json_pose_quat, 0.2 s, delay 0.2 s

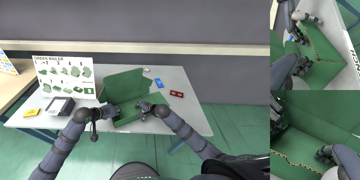R 450 -100 17, 1 26 -96, 98 19 7, 86, tips 15 -4 124, 21 97 126, 4 98 125, -13 98 121, -27 96 106. L 451 84 48, 40 12 -91, -22 98 4, 58, tips 15 -24 123, 21 -95 126, 4 -98 126, -13 -95 121, -27 -91 108. Base. Head -10 48. Camera 125 -13 623, 66 -12 -74, -17 -98 0
{"right": {"position": [0.450, -0.100, 0.017], "rotation": [0.079, -0.628, -0.766, -0.107], "gripper": 0.086, "thumb": [0.015, -0.004, 0.124], "index": [0.021, 0.097, 0.126], "middle": [0.004, 0.098, 0.125], "ring": [-0.013, 0.098, 0.121], "little": [-0.027, 0.096, 0.106]}, "left": {"position": [0.451, 0.084, 0.048], "rotation": [0.210, -0.103, 0.971, 0.042], "gripper": 0.058, "thumb": [0.015, -0.024, 0.123], "index": [0.021, -0.095, 0.126], "middle": [0.004, -0.098, 0.126], "ring": [-0.013, -0.095, 0.121], "little": [-0.027, -0.091, 0.108]}, "base": [0.000, 0.000, 0.000], "head": [-0.174, 0.839]}

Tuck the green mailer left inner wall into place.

{"right": {"position": [0.449, -0.102, 0.007], "rotation": [0.092, -0.632, -0.764, -0.094], "thumb": [0.015, -0.005, 0.125], "index": [0.021, 0.098, 0.125], "middle": [0.001, 0.096, 0.126], "ring": [-0.013, 0.096, 0.121], "little": [-0.028, 0.098, 0.106]}, "left": {"position": [0.453, 0.079, 0.046], "rotation": [0.213, -0.107, 0.971, 0.023], "gripper": 0.054, "thumb": [0.015, -0.025, 0.123], "index": [0.021, -0.092, 0.126], "middle": [0.004, -0.097, 0.126], "ring": [-0.013, -0.093, 0.121], "little": [-0.028, -0.094, 0.107]}, "head": [-0.173, 0.838]}
